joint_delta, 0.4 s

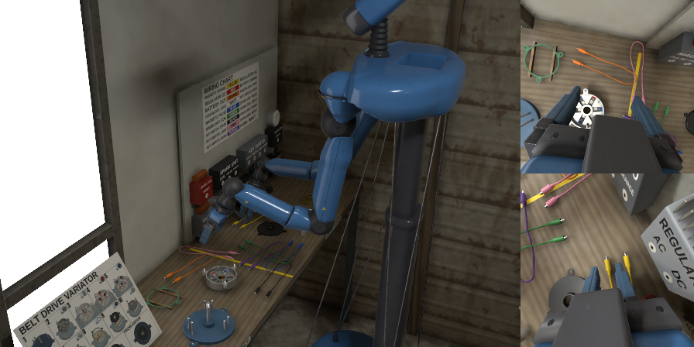R joints -7 15 74 28 -79 -71, 553 -50 58, 13 49 -87, 97 -26 0, 30. L joints 18 1 115 8 -92 -16, 501 321 170, 42 0 -91, 0 -100 0, 94. Torso joints 788. Base. Camera -481 1936 1256, 40 -82 -41, -90 -44 1

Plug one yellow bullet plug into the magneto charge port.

R497502489500511499500 L502499501502502498500 B500500500
